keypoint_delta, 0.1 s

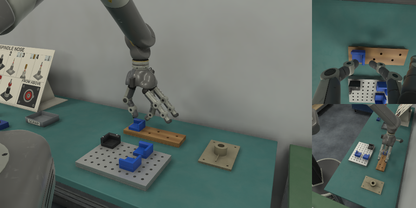R -52 370 873, 0 100 0, 89 0 -45, 28, tips 0 -27 175, 30 125 157, 0 25 178, -30 124 157. Base. Camera 453, 0 35 94, 100 -1 0

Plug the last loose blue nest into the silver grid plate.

R500506499496500502504500498t500500500i500500500m500501500r500500500 B500500500
